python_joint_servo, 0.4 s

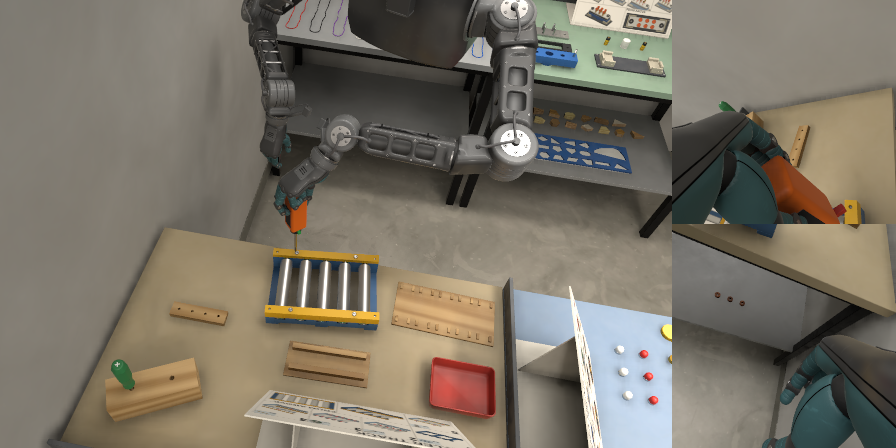R joints -17 48 -27 129 22 -79 46, 271 -231 84, -43 0 -90, 90 -1 -43, 23, tips 15 20 124, 15 73 126, 6 43 74, -10 40 66. L joints 66 28 -82 102 39 -64 49, 538 -21 254, 4 0 -100, -86 51 -4, 36, tips 16 -19 125, 24 -70 125, 7 -70 126, -10 -43 56. Torso joints 559. Base. Camera 1239 424 1211, -57 -27 -78, -49 87 6
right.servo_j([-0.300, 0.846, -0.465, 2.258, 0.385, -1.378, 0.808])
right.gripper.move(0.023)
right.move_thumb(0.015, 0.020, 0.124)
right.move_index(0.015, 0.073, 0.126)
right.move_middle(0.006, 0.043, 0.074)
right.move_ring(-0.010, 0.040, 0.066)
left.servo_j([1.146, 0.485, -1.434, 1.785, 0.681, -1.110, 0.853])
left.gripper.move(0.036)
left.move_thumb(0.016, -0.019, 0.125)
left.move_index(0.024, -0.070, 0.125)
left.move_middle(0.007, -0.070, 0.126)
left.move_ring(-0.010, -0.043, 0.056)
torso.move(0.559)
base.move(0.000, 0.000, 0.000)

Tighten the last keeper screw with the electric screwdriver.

right.servo_j([-0.302, 0.847, -0.464, 2.260, 0.385, -1.378, 0.809])
right.move_middle(0.006, 0.043, 0.075)
left.servo_j([1.137, 0.487, -1.442, 1.783, 0.673, -1.107, 0.856])
left.gripper.move(0.021)
left.move_thumb(0.020, -0.058, 0.111)
left.move_index(0.022, -0.051, 0.120)
left.move_middle(0.006, -0.050, 0.118)
